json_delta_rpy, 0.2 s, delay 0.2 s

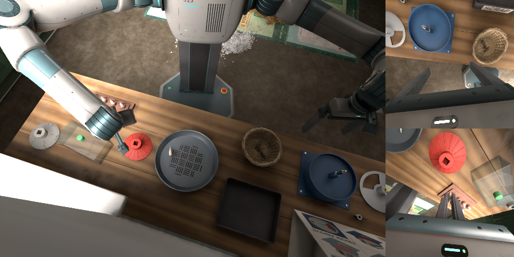R 495 -288 103, -46 -17 -87, 36 -93 -1, 11. L 521 433 158, 0 0 -100, 0 -100 0, 128. Base. Camera 847 -25 851, -40 1 -91, -4 100 2

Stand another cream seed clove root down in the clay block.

{"right": {"position": {"x": -15.1, "y": -20.0, "z": -9.5}, "rotation": {"roll": -3.5, "pitch": 7.3, "yaw": 2.2}, "grip": 0.06}}
